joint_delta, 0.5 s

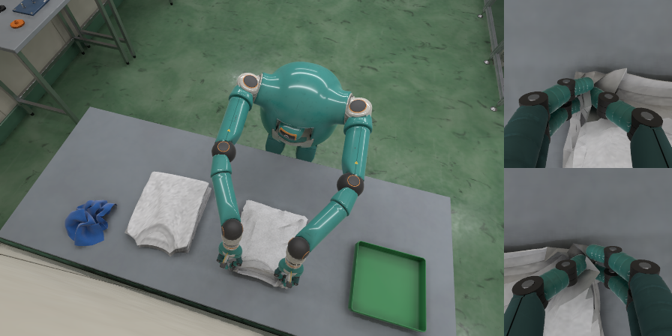R joints 110 28 -78 35 -98 69 -58, 755 -106 54, 34 0 -94, 0 -100 0, 0, tips 0 -9 145, 12 6 146, -12 6 146. L joints 108 31 -75 40 -102 70 -56, 751 121 55, 34 0 -94, 0 -100 0, 0, tips 0 7 144, 12 -3 145, -12 -7 147. Torso joints 405. Base. Camera 914 26 1218, -45 -13 -88, -29 96 1

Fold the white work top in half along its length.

R496515500514500499500528t500486501i500516501m500516501 L495512501508501498496529t500517501i500480501m500484499 B500500500
